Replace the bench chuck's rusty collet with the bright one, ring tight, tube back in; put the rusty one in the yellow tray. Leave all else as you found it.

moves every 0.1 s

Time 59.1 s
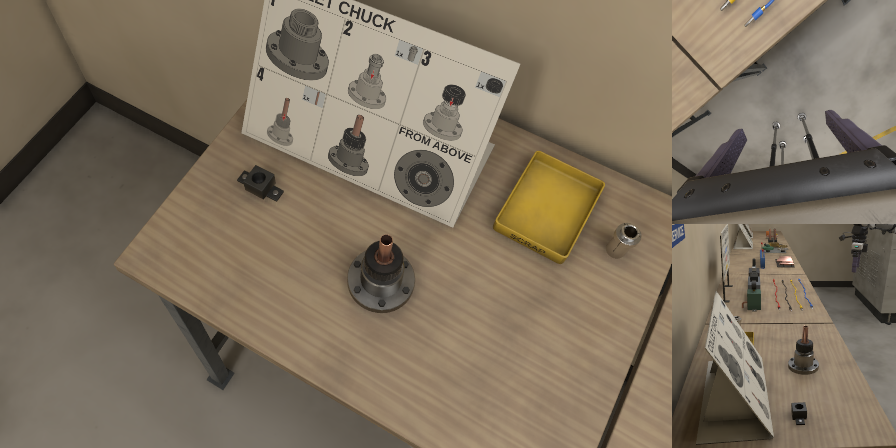C562 R597704218500600501559500420110e581664131

hold
B504501503
B513503511
B525506522
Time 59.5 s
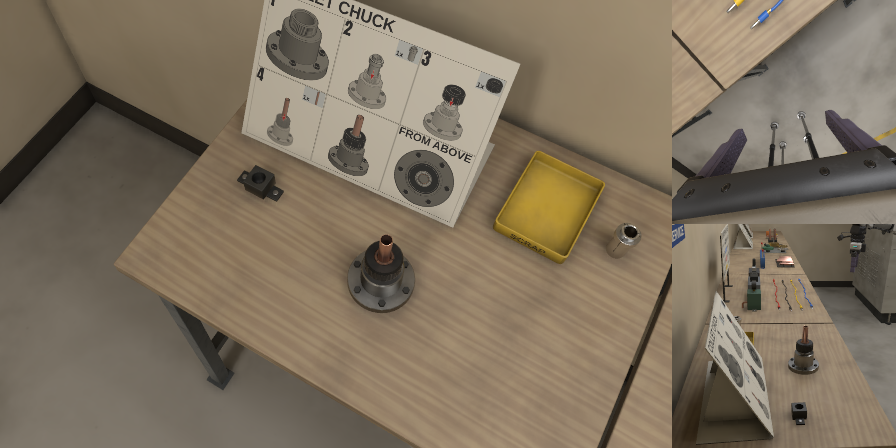C562 R597703223500600501561501421110e583664134

B537510533
B547514542
B555516549
B560517554
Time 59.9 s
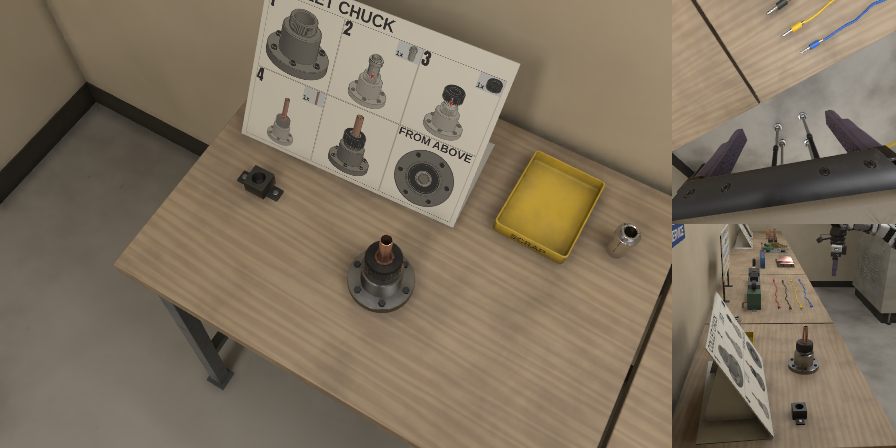C562 R597704258500600501571500429110e593664164

B562518556
B561518555
B557517552
B551515546
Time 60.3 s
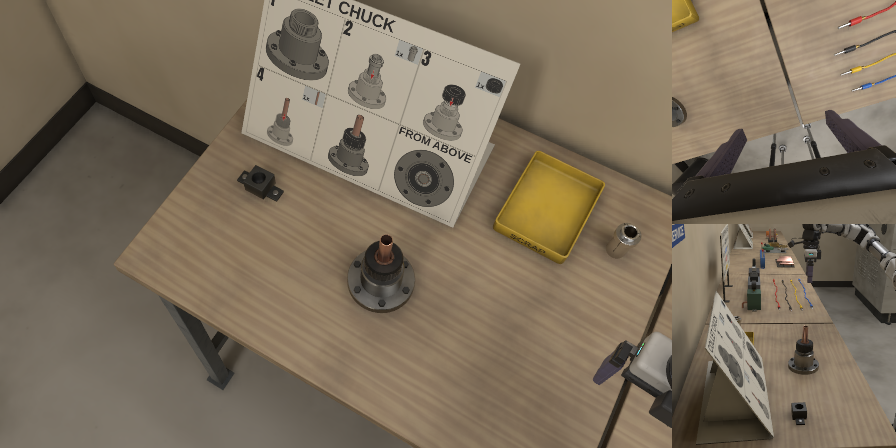C562 R590704301500600501581500442110e601664208

B543512539
B533509529
B520505519
B508502508
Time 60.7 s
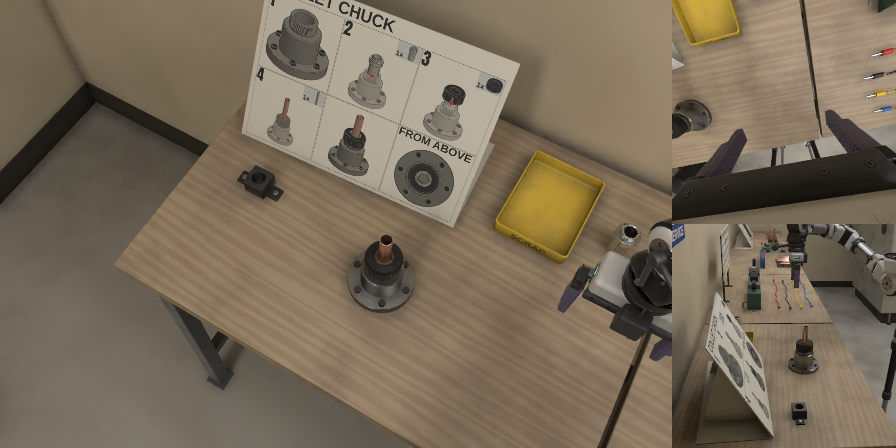C562 R584704321500600500586500448110e603664234

hold
hold
hold
hold
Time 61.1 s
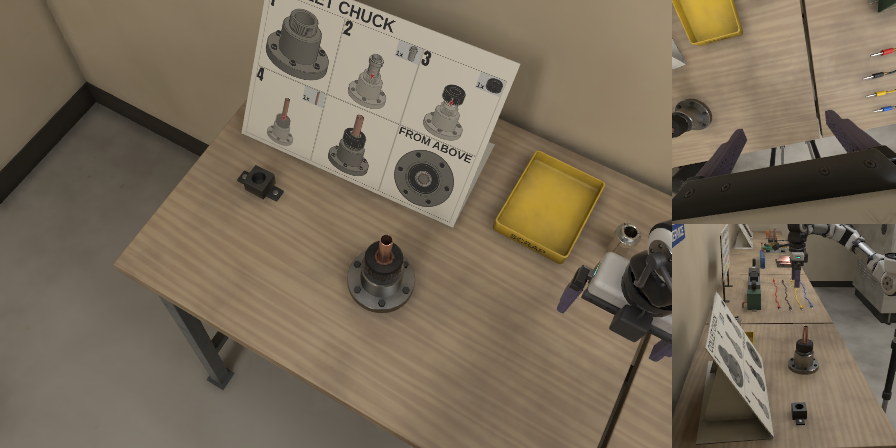C562 R584704321500600501586500448110e603664234

hold
hold
R487499508500513500500
R473498516500527500500e496490520
R462497522500538500500e494488530
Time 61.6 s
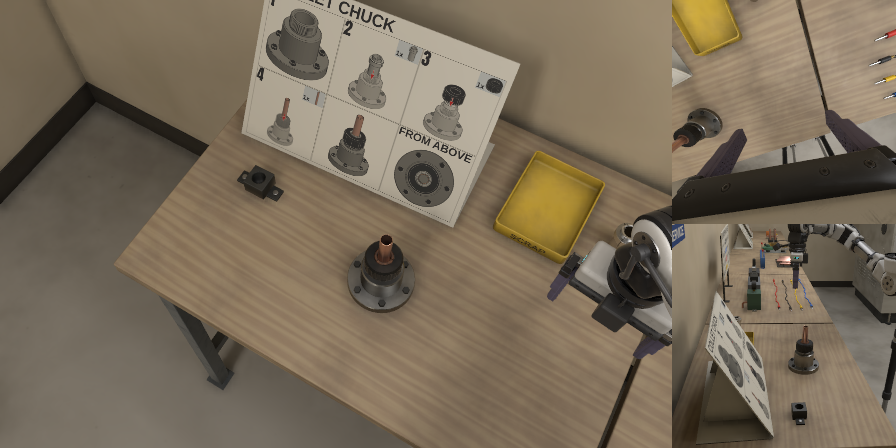C562 R579703324500600501574500433110e602662238

R457497525500545500500e489481533
R454496526500549500500e491490540
R454496527500550500500e494503546
R453496528500551500500e493508549
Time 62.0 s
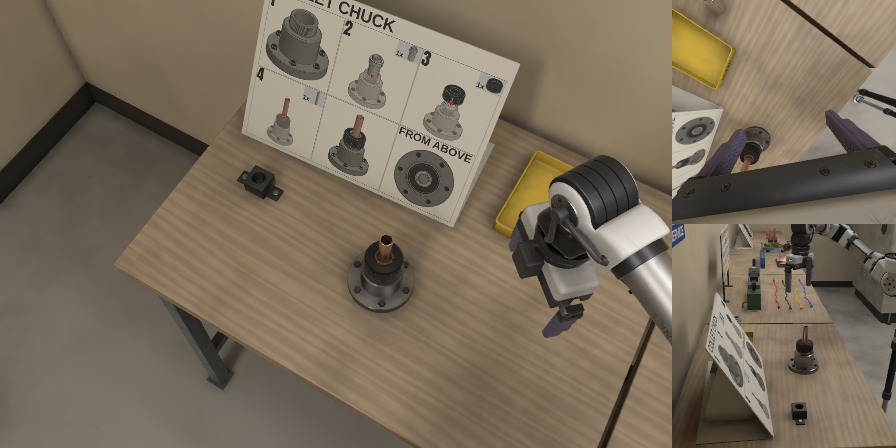C562 R560702335500600500514500401110e598658255

R452496528500552500500e489507551
R451496528501552500500e484504549
R452498528501552500500e479502547
R452499528500552500500e476503547
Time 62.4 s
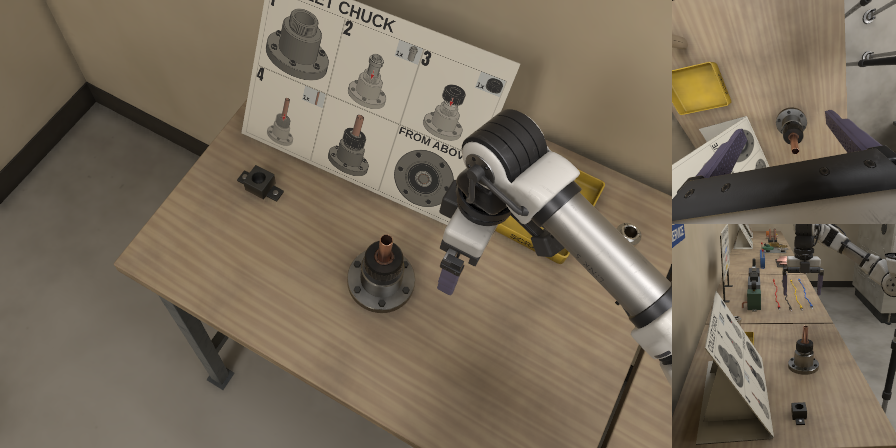C562 R539700347500600500441500419110e592660276

R452500528500552500500e471498544
R457504525501546499500e474503538
R464509521501536499500e478505531
R479514513500522500500e488506518
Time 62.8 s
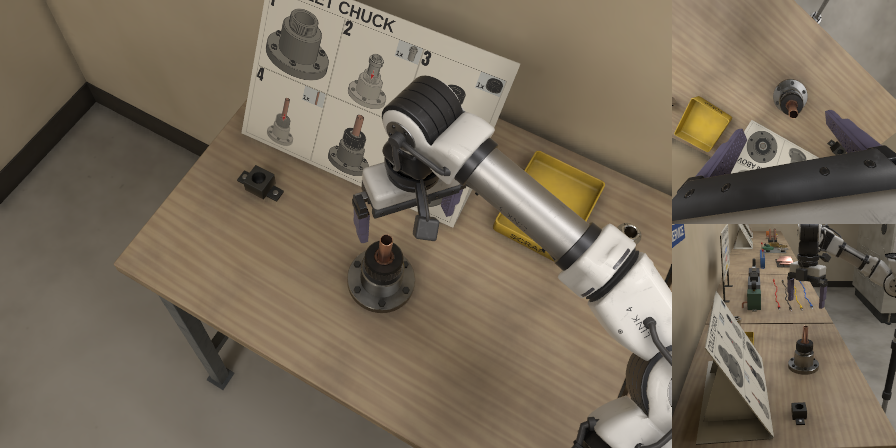C562 R520702358500600500404500473110e580661293

R492516505
R499511500
hold
hold
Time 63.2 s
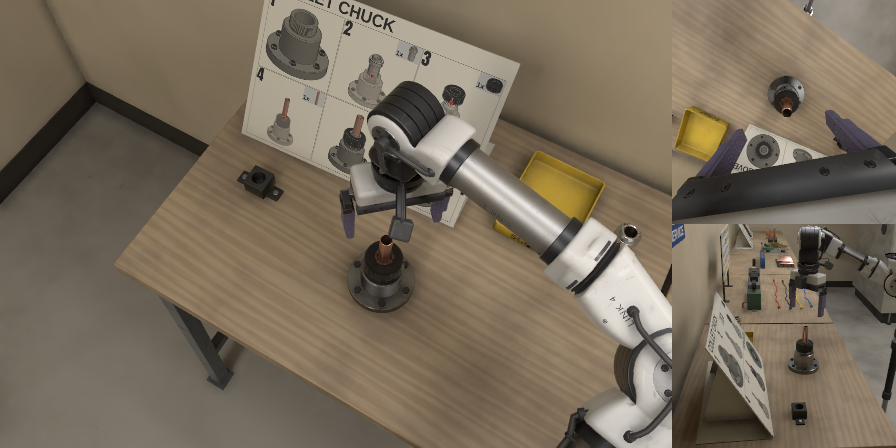C562 R518706359500600500402500480110e580662295

hold
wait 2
R498508501501500500460
R496517501501500500460
R497524501500500500460
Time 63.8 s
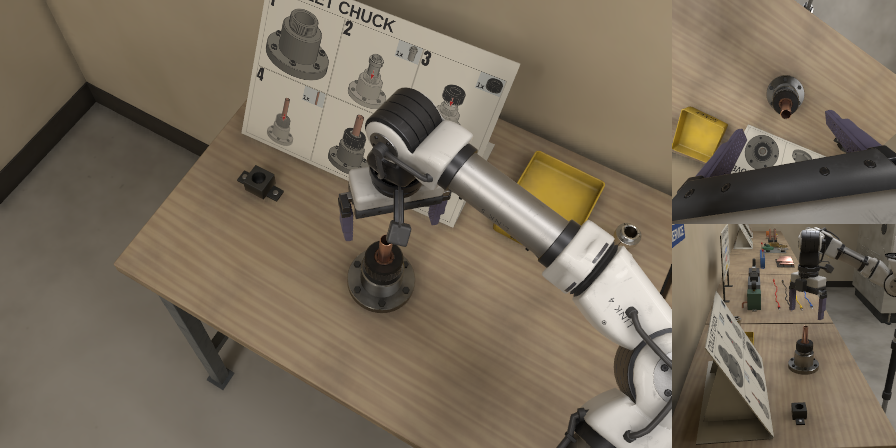C562 R518710360500600500402500480106e580664295

R498529501500500500460
R499536501500500500460
R499540500500500500473
R499533500
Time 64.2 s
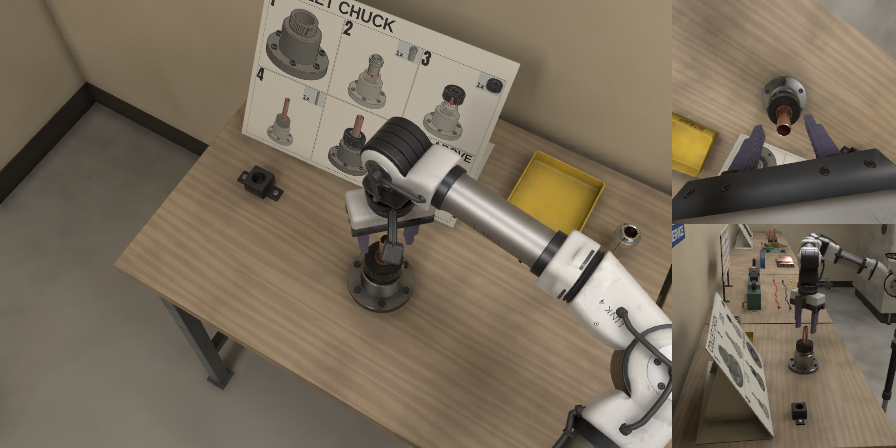C562 R517725360500600500402500480050e582670297

R500521500
R500510500
hold
hold
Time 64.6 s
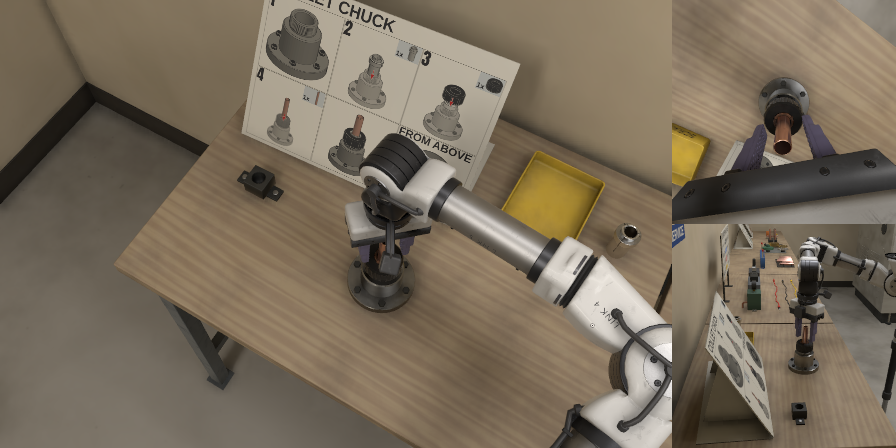C562 R517731360500600500402500480050e582672298

hold
hold
R500499500500500501460
R500500500500500501460
R500500500500500500460
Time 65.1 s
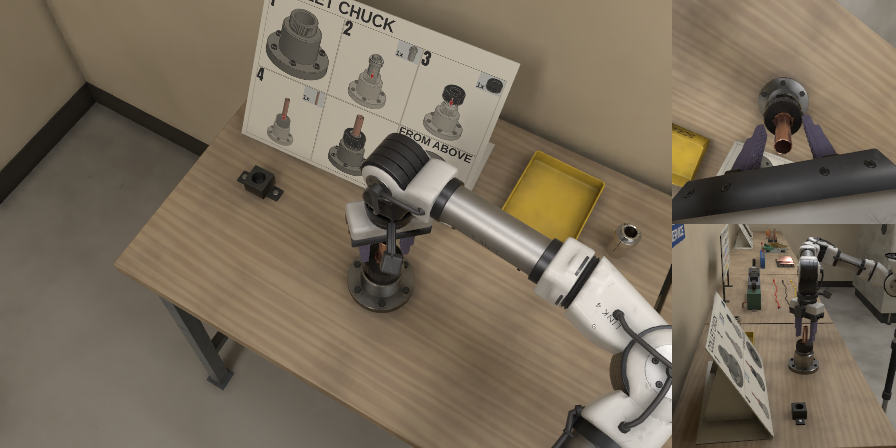C562 R517730360499600500402499480050e583673298

hold
R500500500500500500460
R501500500500500500471
hold
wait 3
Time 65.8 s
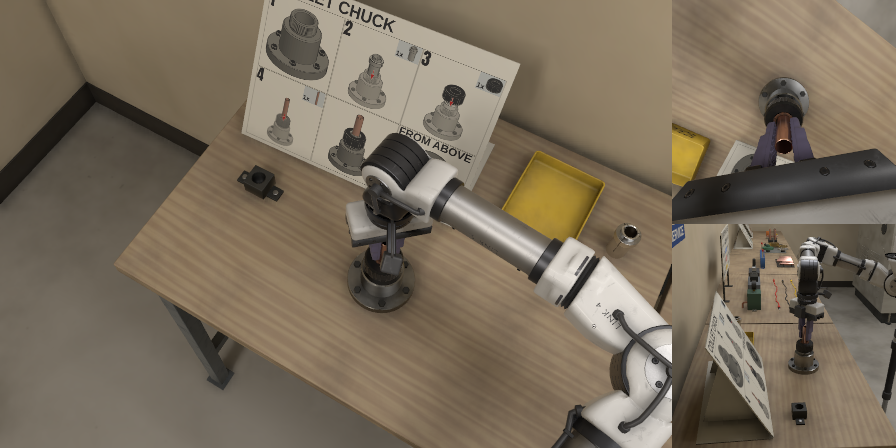C562 R517730360500600500402500480019e582672298

R500488500
R500474500
R500463500
R500459500
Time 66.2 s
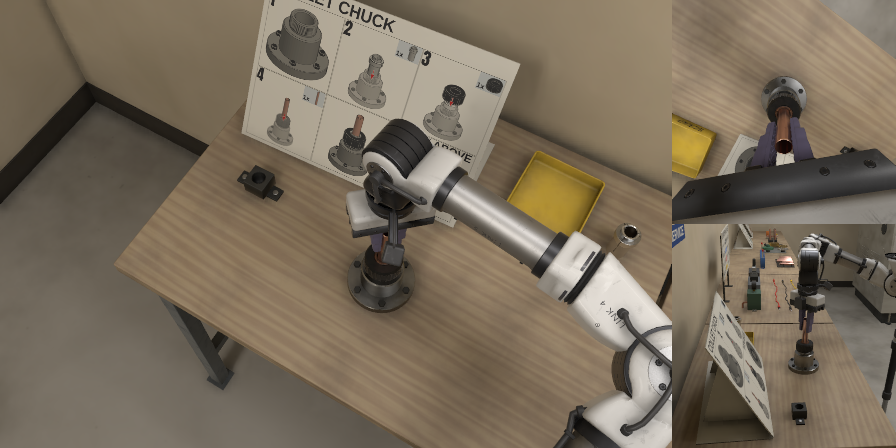C562 R517721360500600500402500480019e581668297

R500464500
R500473500
R500486500
hold
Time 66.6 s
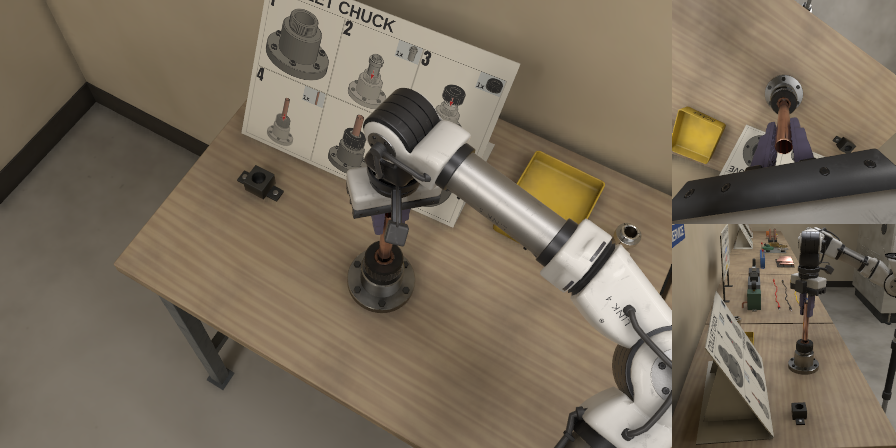C562 R517709360500600500402500480019e580663296

hold
R489500511500512500500
R478501522500524500500e478504523
R468507530500535499500e469510532
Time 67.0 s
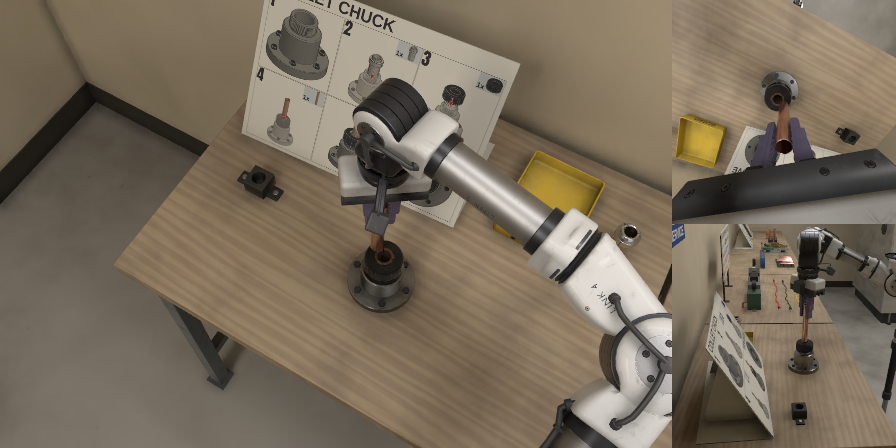C562 R513709364500600500400500497019e575663300

R464514534501542499500e464508532
R465524533501545499500
R470534528501545500500
R480544519501539500500
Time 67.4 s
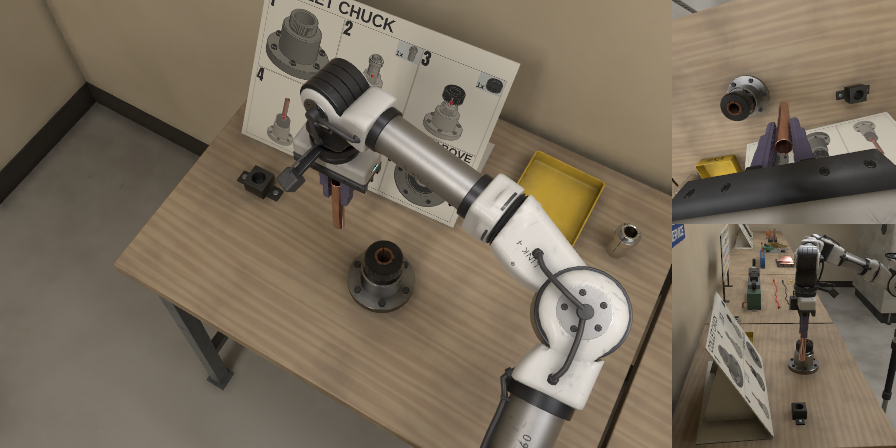C562 R498719378500600500418500558019e560667313

R489547511501530500500
R496538504501517500500
R499525501
R500515500
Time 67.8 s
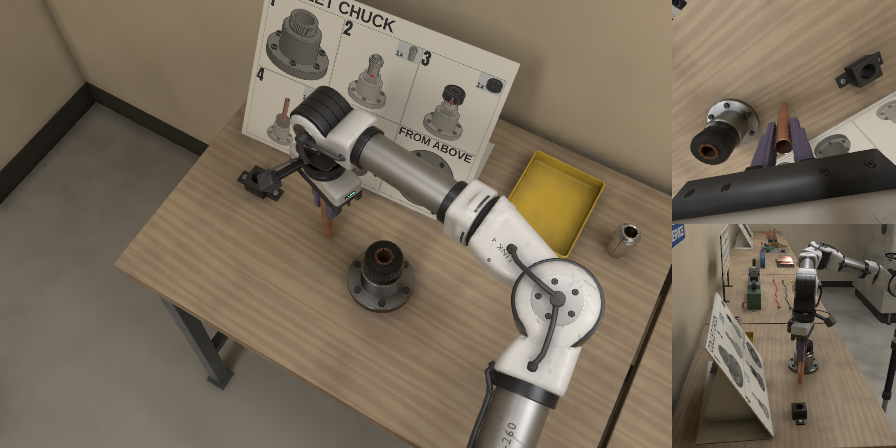C562 R495735381500600500438500578019e558673316

R500510500
R500505500
hold
hold
R500505500500500500540
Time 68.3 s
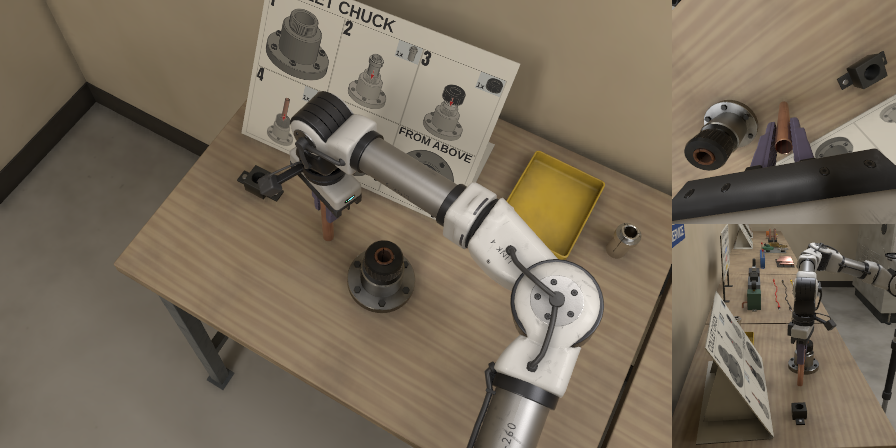C562 R495737381500600501438500578019e558674316

R500505500500500500540
R500505500500500500540
R500503500500500500540
R501499500500500500540
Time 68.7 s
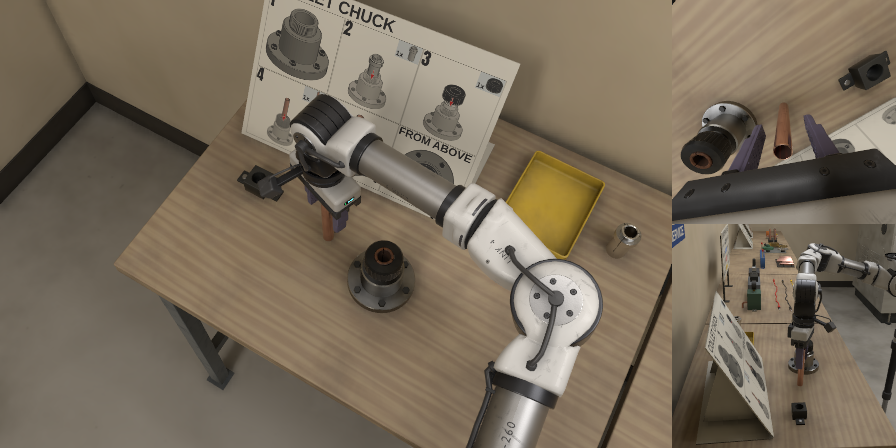C562 R495738381500600500438500578059e558674316

hold
hold
hold
hold
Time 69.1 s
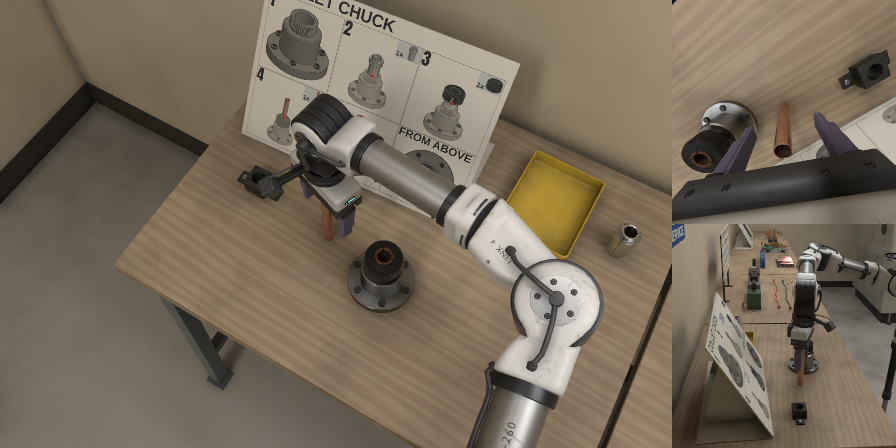C562 R496738381500600500438500578080e558674316

hold
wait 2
R500488500500507500500
R500476500500515500500
R500466500500521500500
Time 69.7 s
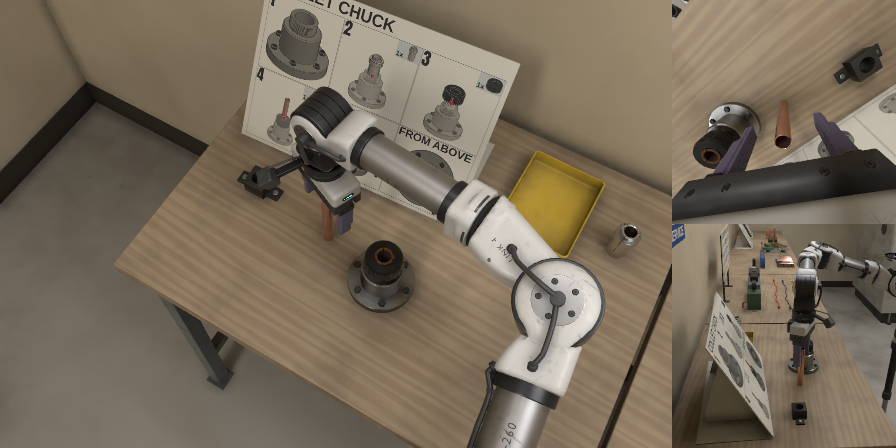C562 R496733381500600500447500585080e558671315

R501465499500525500500e498488496
R507471493500528500500e508494493
R517481485500528500500e519495488
R526490476500528500500e531500482
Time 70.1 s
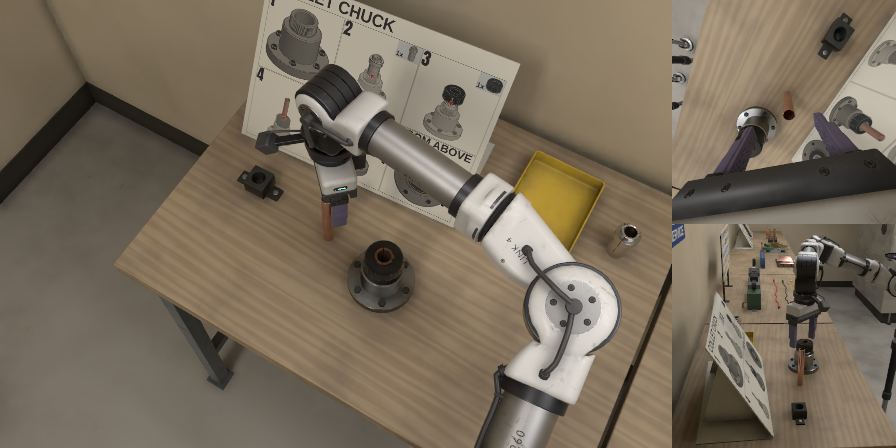C562 R499721378500600500483500599080e561667312

R531498470500528500500e537501477
R533507468499528500500e537499473
R531514469499527500500
R525525475500523500500
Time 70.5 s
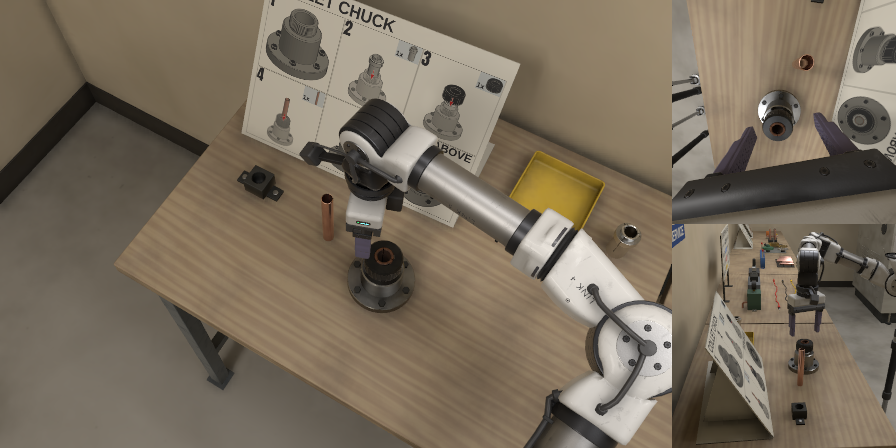C562 R512723365500600500524500597080e576666301

R518533483500518500500
R509534491499510500500
R502530497
R500521499
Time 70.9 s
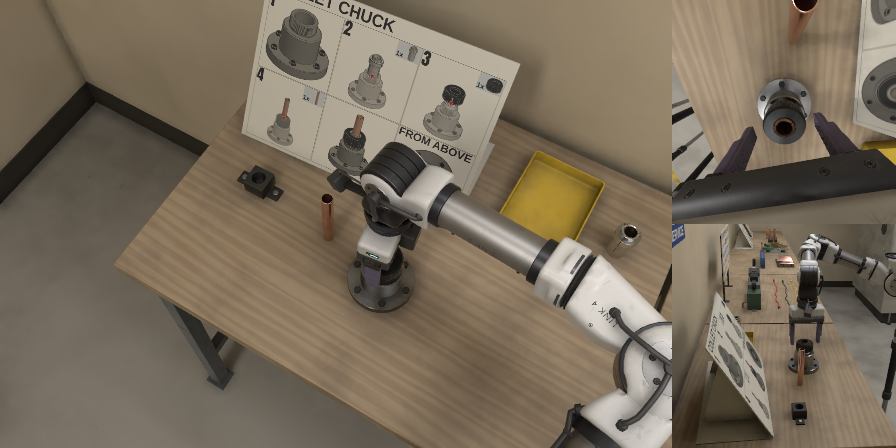C562 R517736360500600500541500591080e582670298

R500512500
R500505500
hold
R500500500
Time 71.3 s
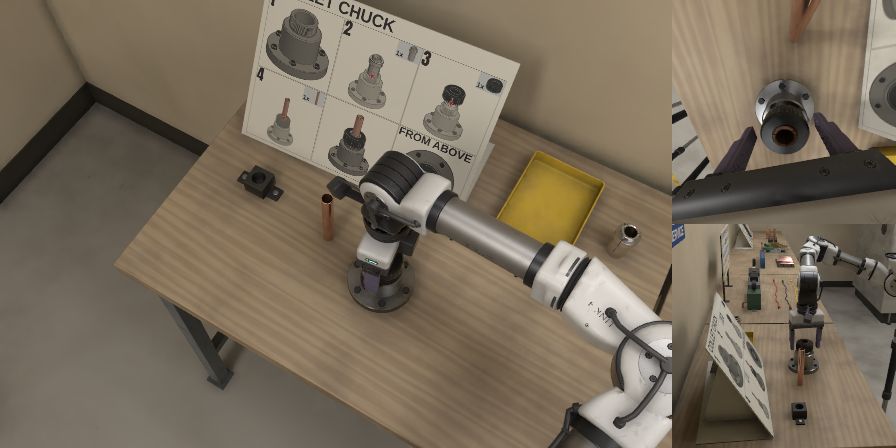C562 R517740360500600500540500591080e582671298

hold
R500500500500500500460
R500500500500500500460
R500500500500500500460
R500500500500500500460
R500500500500500500460
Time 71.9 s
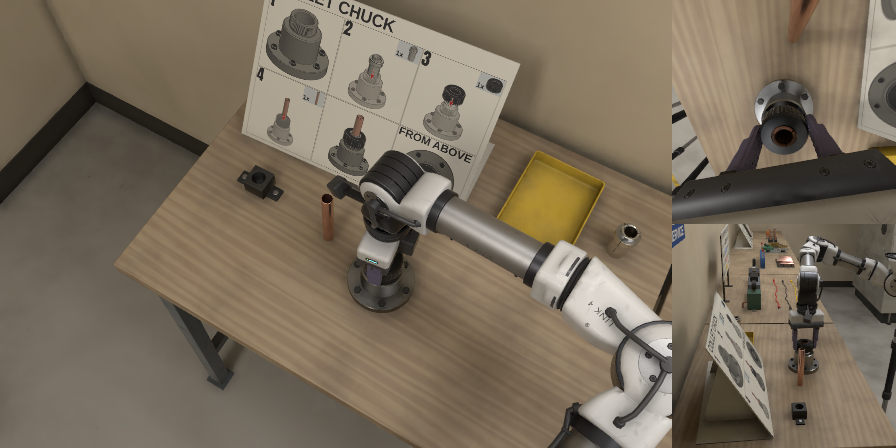C562 R517740360500600500540500591058e582671298

R500500499500500500490
R500500499500500500490
R500500499500500500490
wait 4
R500499499500477500500
R500499499500454501500
R500499500500445501500
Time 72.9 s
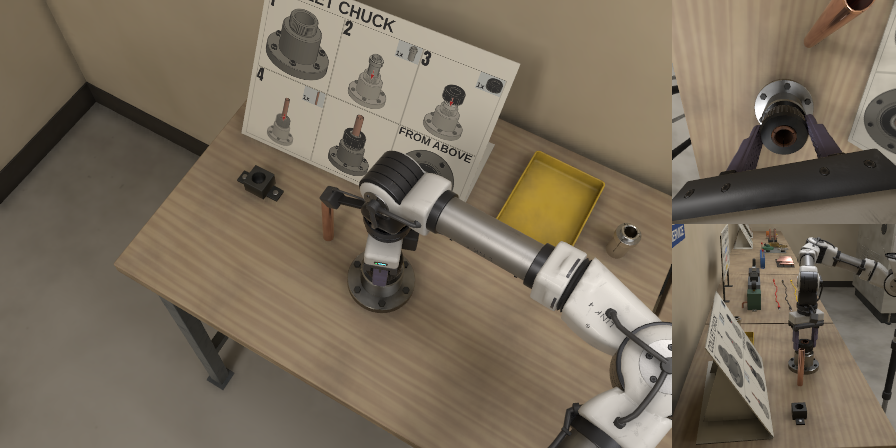C562 R517740360500600500509500600058e583673298

R500499500499444500500e503516503
R500499500499444500500
R500499500499444500500
R500499500499444500500
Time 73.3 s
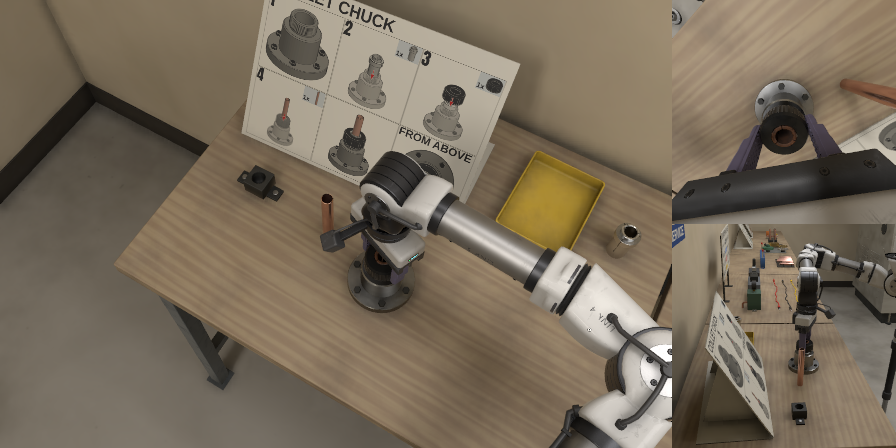C562 R517740360500600500433500574058e584679299

R500499500499444500500
R500499500499444500500
R500499500500444500500
R500499501500444500500
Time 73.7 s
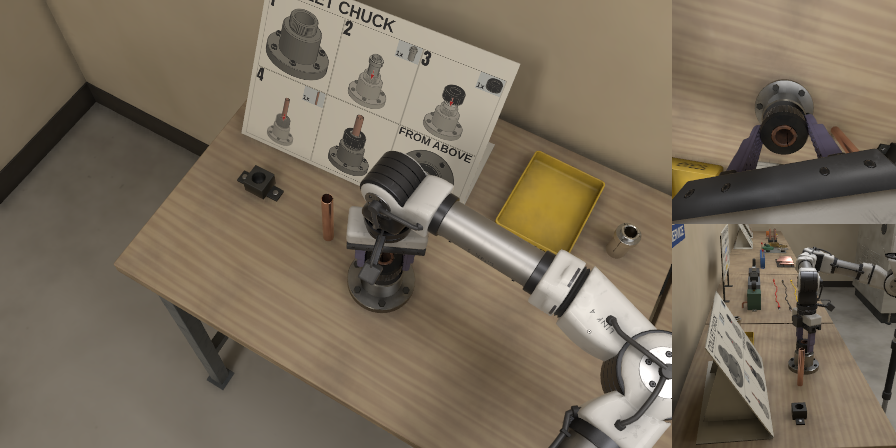C562 R517740360500600500400500500058e584683299

R499499501500444501500
R499499501500444501500
R499499501500444501500e500510502
R499499500500444501500
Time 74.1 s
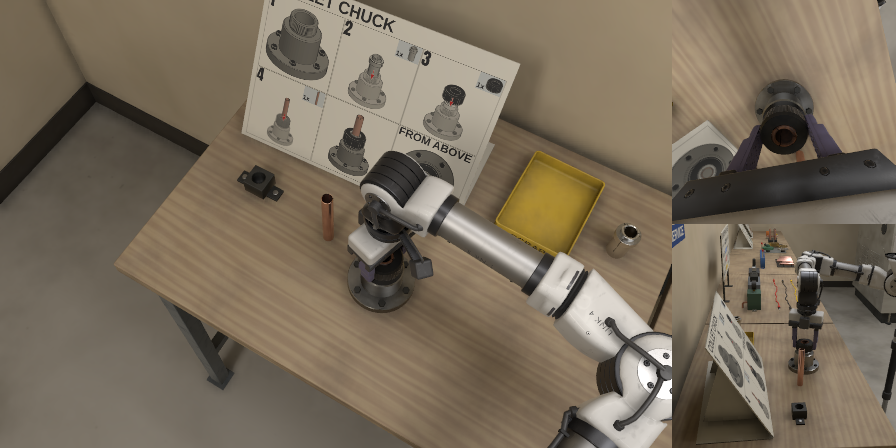C562 R517739360500600500432500426058e585687300

R499499500499444501500
R499499500499444501500
R499499500499444501500
R498499500499444501500
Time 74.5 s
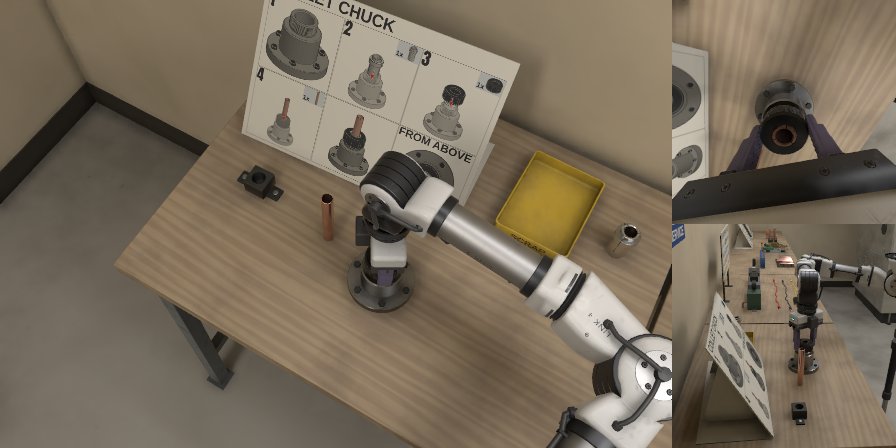C562 R517739360501600501509501400058e585689300

R498499500499444501500e499509502
R499499500499443501500
R499499500499443501500
R499499500499444500500
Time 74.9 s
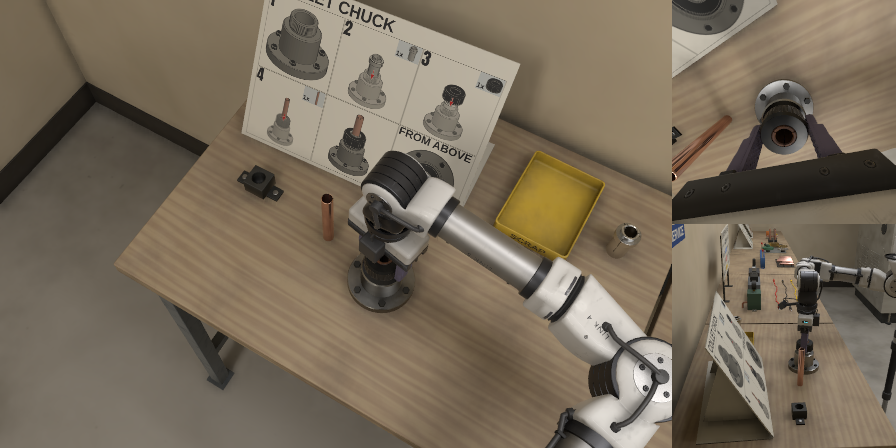C562 R517739360500600501580501440058e585693301

R499499500499444500500
R499499499499444500500
R499499499500444500500
R499499499500444500500
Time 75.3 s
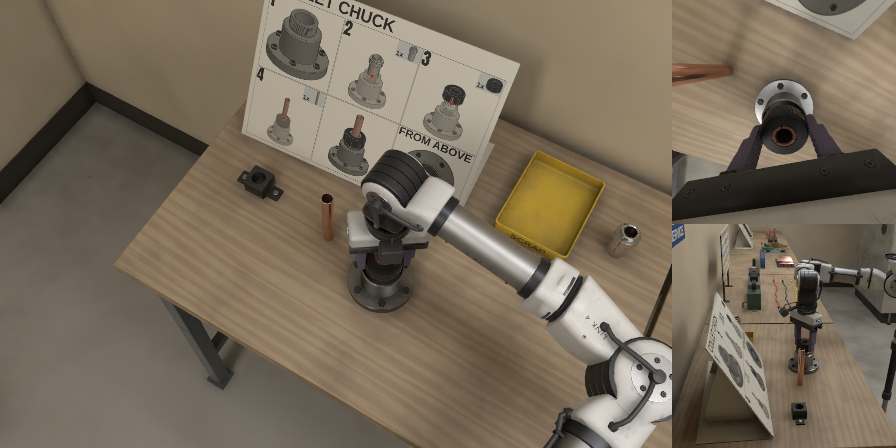C562 R517739360500600500598500518058e585694301

R499499500500448500500
R499500500500467500500
R499500500500487500500
hold
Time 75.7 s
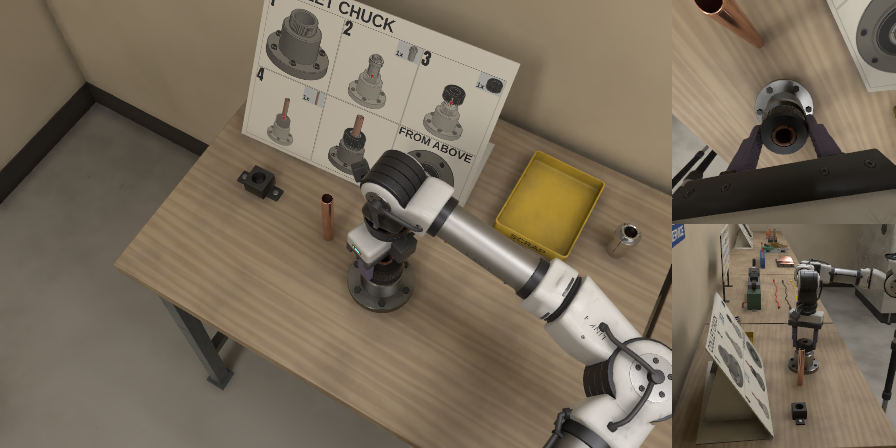C562 R517739360500600500577500563058e584695301

hold
R500500500500501500513
hold
hold
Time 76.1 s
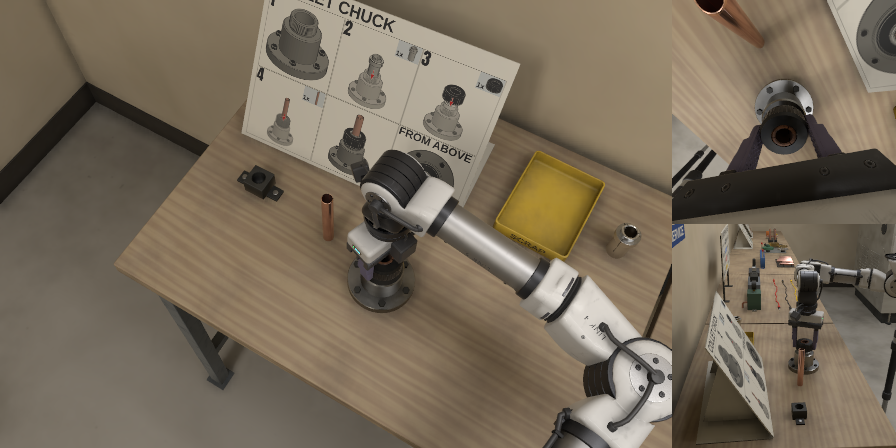C562 R517739360500600500578500563058e584695301

R499500500500500500500
hold
hold
R501500500500504500500
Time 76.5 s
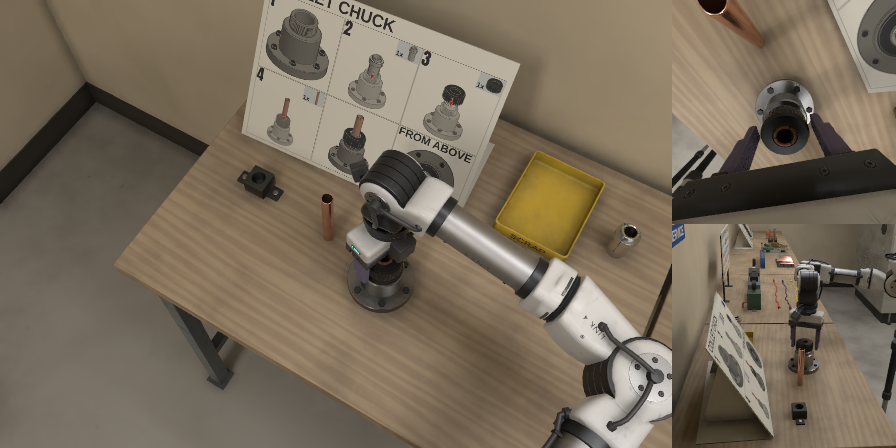C562 R517739360500600500578500563071e584695302

R501500500500522500500e499502501
R500500500500542500500
R500500500500552500500
R500500499500554500500
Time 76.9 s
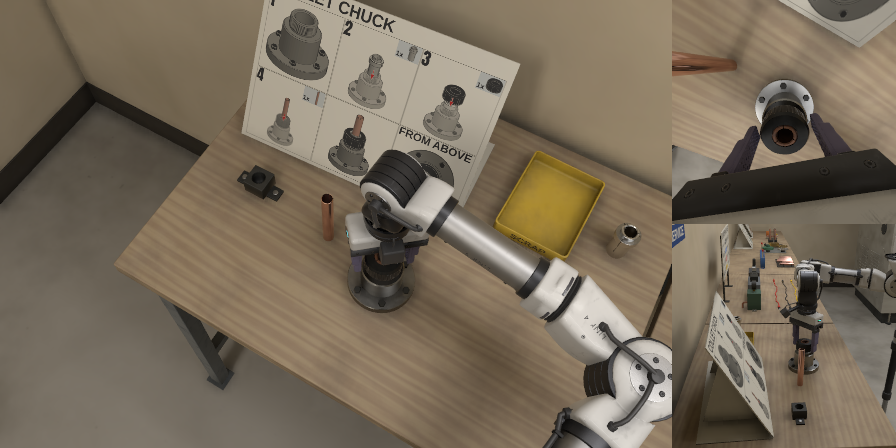C562 R517739360500600500600500507071e584695301

R500500499500555500500
R500500500500555500500
R500500500500554500500
R500500500500554500500e500498500
